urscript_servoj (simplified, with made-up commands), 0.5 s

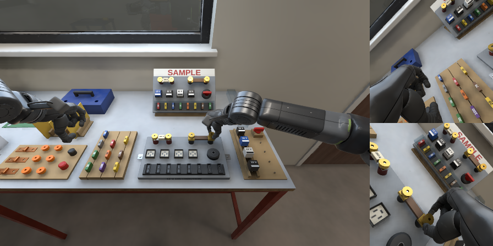R joints 88 42 -89 108 58 -64 51, 515 -106 69, 0 0 -100, 93 37 0, 9, tips 16 30 124, 15 63 125, 7 45 63, -10 42 56, -22 41 51. L joints 89 79 -72 124 71 -75 45, 432 333 163, 0 0 -100, -100 1 0, 19, tips 17 -23 107, 17 -71 108, 6 -43 74, -10 -40 66, -21 -39 60. Torso joints 275. Base. Head 0 40. Camera 103 1 511, 73 0 -68, 0 -100 0
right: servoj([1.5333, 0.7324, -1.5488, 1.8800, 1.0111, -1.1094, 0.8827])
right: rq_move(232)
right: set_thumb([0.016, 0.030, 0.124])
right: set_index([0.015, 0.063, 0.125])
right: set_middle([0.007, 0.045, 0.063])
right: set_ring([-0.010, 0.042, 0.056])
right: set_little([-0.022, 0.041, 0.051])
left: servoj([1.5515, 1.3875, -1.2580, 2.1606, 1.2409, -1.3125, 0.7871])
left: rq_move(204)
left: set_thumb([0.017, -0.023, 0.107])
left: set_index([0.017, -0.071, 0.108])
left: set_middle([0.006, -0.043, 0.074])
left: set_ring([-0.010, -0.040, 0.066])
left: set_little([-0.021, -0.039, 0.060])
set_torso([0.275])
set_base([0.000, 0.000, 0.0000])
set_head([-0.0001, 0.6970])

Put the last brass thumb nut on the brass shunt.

right: servoj([1.5079, 0.5671, -1.5265, 1.8750, 0.8284, -1.5734, 1.5539])
right: rq_move(255)
right: set_thumb([0.017, 0.045, 0.119])
right: set_index([0.018, 0.049, 0.120])
right: set_little([-0.021, 0.041, 0.051])
left: servoj([1.5518, 1.3868, -1.2577, 2.1602, 1.2411, -1.3133, 0.7871])
left: set_index([0.017, -0.070, 0.108])
set_base([0.000, 0.000, 0.0003])
